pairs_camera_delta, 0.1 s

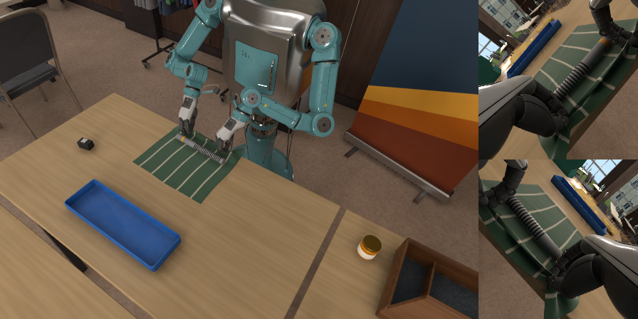R -197 -119 1222, -4 68 73, -41 66 -63, 0, tips 17 42 122, 21 57 124, 5 56 124. L -52 -41 1159, -5 68 73, 70 -50 51, 0, tips 16 -43 123, 21 -56 125, 5 -53 123. Base. Camera 1691, 4 -67 -74

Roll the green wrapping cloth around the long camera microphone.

R: position x=-1 y=-2 z=-9 grip=+1 thumb thumb_x=+0 thumb_y=+6 thumb_z=-2 index index_x=+0 index_y=-5 index_z=-2 middle middle_x=+0 middle_y=-1 middle_z=+0 | L: position x=-2 y=-3 z=-7 rotation rx=+0.0 ry=+0.1 rz=+0.0 thumb thumb_x=+0 thumb_y=-8 thumb_z=-3 index index_x=-1 index_y=+7 index_z=-3 middle middle_x=+0 middle_y=+1 middle_z=+0 | base forward=+0 left=+0 turn_left=+0.0
